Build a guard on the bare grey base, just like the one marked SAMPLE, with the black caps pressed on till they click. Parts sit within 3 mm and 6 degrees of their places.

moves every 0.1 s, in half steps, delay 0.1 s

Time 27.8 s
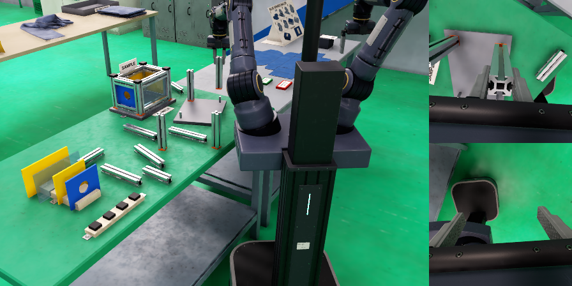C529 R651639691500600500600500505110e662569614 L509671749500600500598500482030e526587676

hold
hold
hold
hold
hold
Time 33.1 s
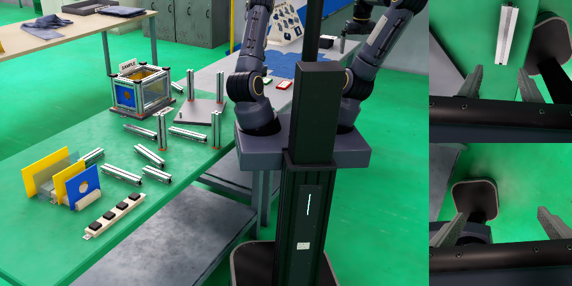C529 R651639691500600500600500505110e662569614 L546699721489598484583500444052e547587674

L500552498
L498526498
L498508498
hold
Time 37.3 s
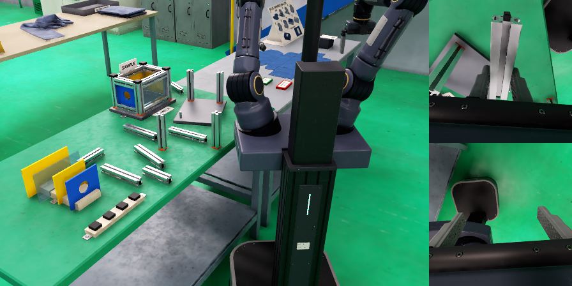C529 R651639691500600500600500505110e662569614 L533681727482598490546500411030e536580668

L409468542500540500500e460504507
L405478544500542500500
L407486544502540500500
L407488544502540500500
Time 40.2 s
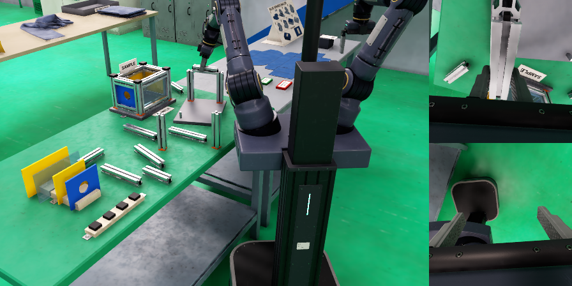C529 R651639691500600500600500505110e662569614 L487680750474596505482500402030e514591677

L498528498497500488500
L500540498499500494500
L500558498
L500574496
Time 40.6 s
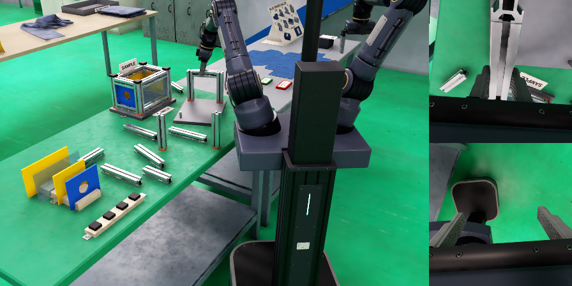C529 R651639691500600500600500505110e662569614 L487685751480598504482500402030e512593679

L500582496
L502582498e507540532
L502582498
L500578498
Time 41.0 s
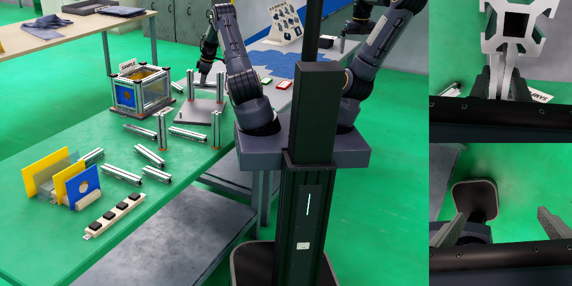C529 R651639691500600500600500505110e662569614 L487704750480598504482500402030e513602686

L500560498
L502544498
L502528498
L500520498
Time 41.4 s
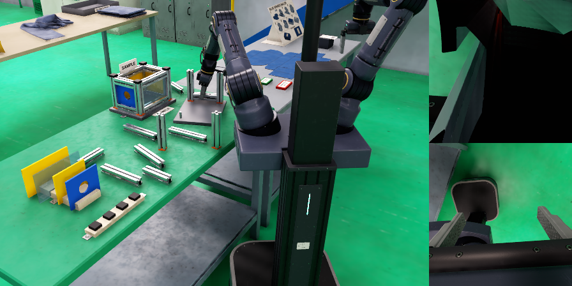C529 R651639691500600500600500505110e662569614 L487715750480598504482500402030e512608689

L500510498
hold
hold
L500506498500500500515
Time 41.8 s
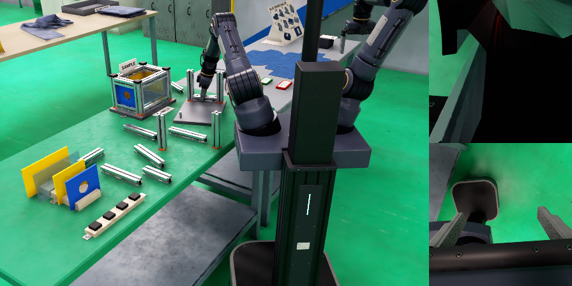C529 R651639691500600500600500505110e662569614 L487717750480598504482500402030e512609690

hold
hold
hold
L500504498
hold
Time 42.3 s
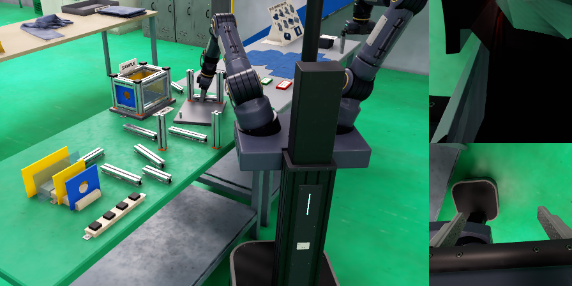C529 R651639691500600500600500505110e662569614 L487718751479598504482500402045e512610690

hold
hold
L500476498
L500454498
L500432498
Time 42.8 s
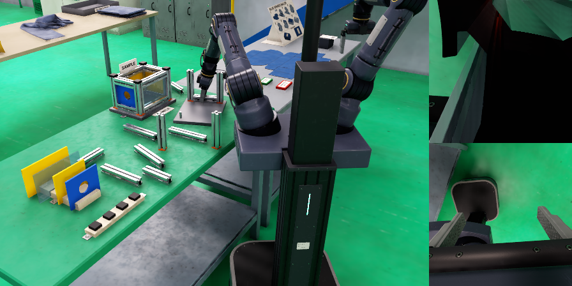C529 R651639691500600500600500505110e662569614 L487717750480598504482500402045e512609690

L500428498
L500422500
L500422498
L500420498
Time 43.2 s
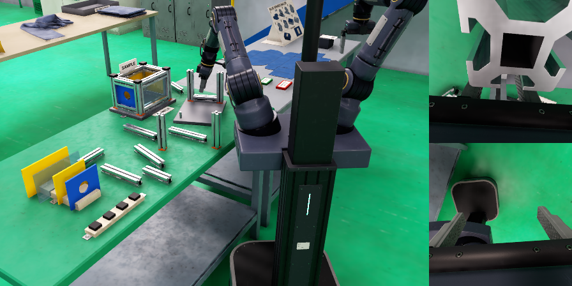C529 R651639691500600500600500505110e662569614 L487703750480598504482500402045e512601685

L500420498
L500422498
L497424494500500500486
L488434479
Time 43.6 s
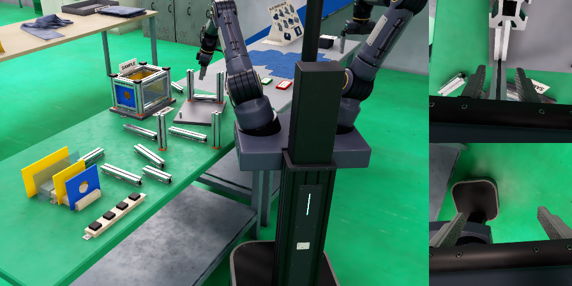C529 R651639691500600500600500505110e662569614 L487687750480598504482500402045e512593679

L478444460e497462460
L462470431500496500500
L452490408500492500500
L443504395498486500500
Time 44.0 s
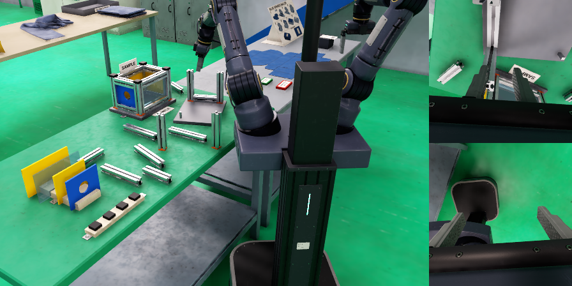C529 R651639691500600500600500505110e662569614 L481676740479598504484500401031e509583668

L442506393500484500500
L443506397500482500500
L445504394500480500500
L442506393498480500500
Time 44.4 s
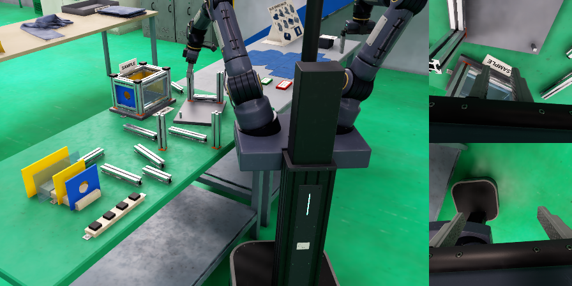C529 R651639691500600500600500505110e662569614 L471677722479598502493501400031e505578658

L445506396498480500500
L443506395500480500500
L445504394500480500500
L445504394500480500500
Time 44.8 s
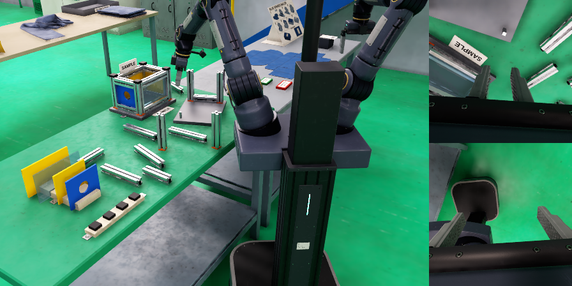C529 R651639691500600500600500505110e662569614 L459678700479598499508500400031e501574646

L445504394500478500500
L445504394500480500500
L443504395498480500500
L445506394498480500500
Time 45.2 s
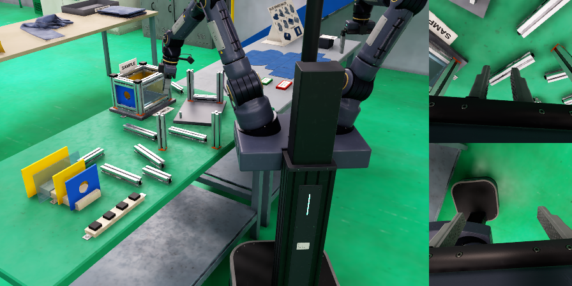C529 R651639691500600500600500505110e662569615 L446680676480598496524501403031e498571634

L445506394500480500500
L445506394500480500500
L445504394500480500500
L445504396500480500500
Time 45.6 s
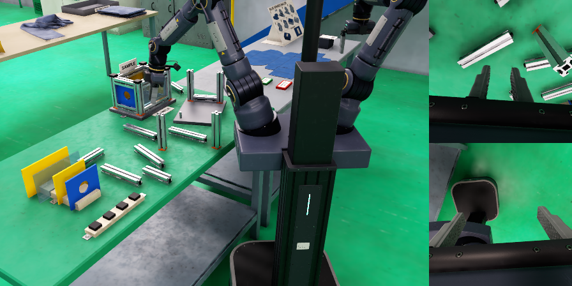C529 R651639691500600500600500505110e662569615 L436681657481598493536500407031e496571630

L445504394500480500500
L445506394500480500500
L445506396498480502500e471518515
L442506393498480502500
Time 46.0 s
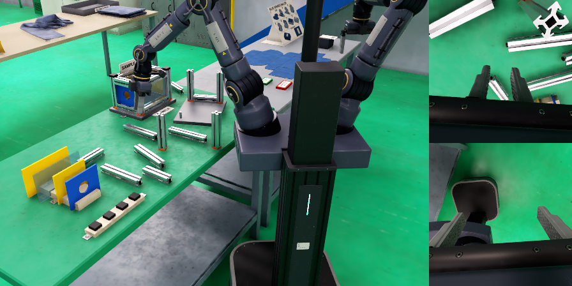C529 R651639691500600500600500505110e662569614 L425682636483598491549500413031e492573629

L445504398500480500500
L445504394500480500500
L445506394500480500500
L447506396500480502500
